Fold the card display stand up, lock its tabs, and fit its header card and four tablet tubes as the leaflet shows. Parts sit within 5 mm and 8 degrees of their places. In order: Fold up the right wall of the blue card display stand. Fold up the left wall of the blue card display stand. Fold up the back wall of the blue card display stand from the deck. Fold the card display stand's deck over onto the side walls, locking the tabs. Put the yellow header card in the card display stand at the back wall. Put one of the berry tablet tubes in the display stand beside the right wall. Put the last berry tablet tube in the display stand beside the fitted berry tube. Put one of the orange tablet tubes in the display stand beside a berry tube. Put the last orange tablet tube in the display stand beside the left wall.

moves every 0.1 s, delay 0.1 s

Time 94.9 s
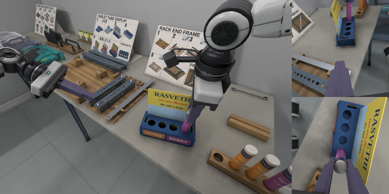C542 R536580318503599514524486596026e590488264 L452585342582558499492509401000e374544271

R500503502498500500500
R501508505496500501500
R502515508494500502500e496512512
R503519509492500502500
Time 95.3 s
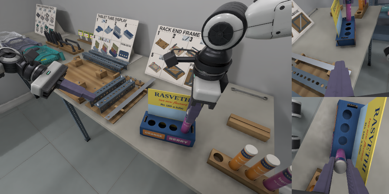C542 R536582319502600510524490596026e590490266 L452585342582558499492509401000e374544271

R502517507493500502500
R501514504496500501500
R500509501498500500500
R500506501499500500514
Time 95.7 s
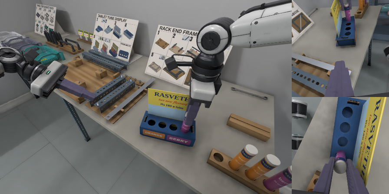C542 R537589322500600501525499597026e589497272 L452584342582558499492509401000e374544271

R500503500499500500508
hold
hold
hold
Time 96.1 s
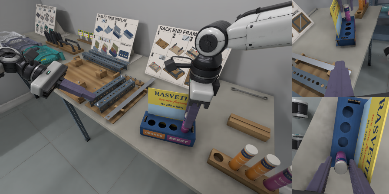C542 R537590322500600499525501597040e588498273 L452584342582558499492509401000e374544271

hold
hold
hold
R500492500
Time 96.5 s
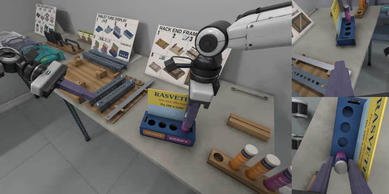C542 R537590322500600499525500597034e588498273 L452584342582558499492509401000e374544271

R501482499
R506470496500501500500
R514464490500503500500
R525475479500505500500e523484474
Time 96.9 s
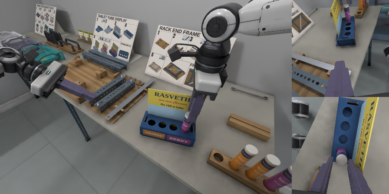C542 R540578320500600500527500596034e592493267 L452585342582558499492509401000e374544271

R536492470500507500506e532489468
R542501467500508500500e537495465
R543501467499508500511e537499463
R542500466499508500500e534502461
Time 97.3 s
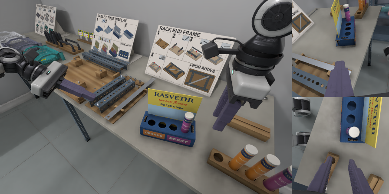C542 R555577308500600501536499593046e603490256 L452585342582557498492509401000e374544271

R542500465499508499505e533506459
R543500465499508499500e536516458
R543501465499508500507e538527458
R541502465499508500500e537538458
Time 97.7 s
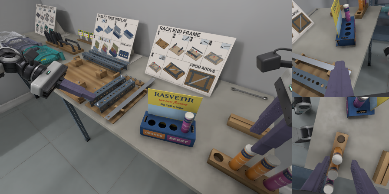C542 R574576294499600501547500588058e620494238 L452585342582557499492509401000e374544271

R538501467499507499500e531543462
R530501476499506499500e519534472
R520501486499504499500
R510500493
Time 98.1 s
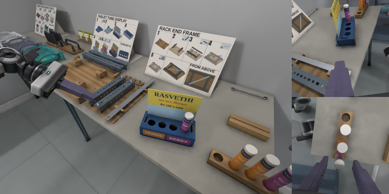C542 R588577282499600501555500583057e633511221 L452585342582558499492509401000e374544271

hold
R501500500
hold
R500501500499500500496
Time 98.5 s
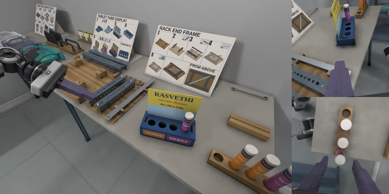C542 R590577281500600500556500583057e634513219 L452585342582558499492509401000e374544271

R501506500
R501512500500500500487
R501520500e504513501
R501526499500501500495e505518503
